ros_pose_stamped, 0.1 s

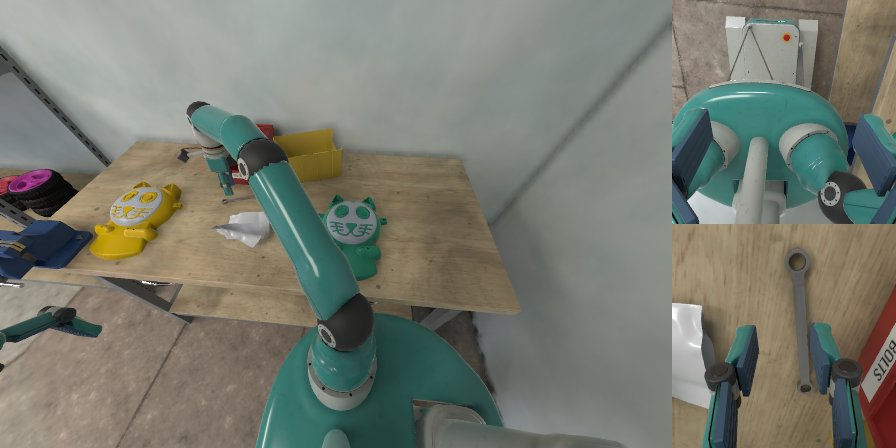R 477 -600 981, 8 3 -100, 27 -96 -1, 38. L 368 -56 1204, 0 0 -100, 0 -100 0, 96. Camera 68 -75 1498, 6 -61 -79, -100 -9 0
right_pose: {position: {x: 0.4767, y: -0.5997, z: 0.9814}, orientation: {x: -0.989, y: -0.138, z: -0.041, w: 0.012}}
right_gripper: {position: 0.0381}
left_pose: {position: {x: 0.3679, y: -0.0564, z: 1.2038}, orientation: {x: 1.000, y: 0.000, z: 0.000, w: 0.002}}
left_gripper: {position: 0.0960}

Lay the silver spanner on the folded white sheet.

right_pose: {position: {x: 0.4881, y: -0.6082, z: 0.9566}, orientation: {x: -0.989, y: -0.138, z: -0.045, w: 0.007}}
left_pose: {position: {x: 0.3675, y: -0.0561, z: 1.2040}, orientation: {x: 1.000, y: 0.000, z: 0.000, w: 0.002}}
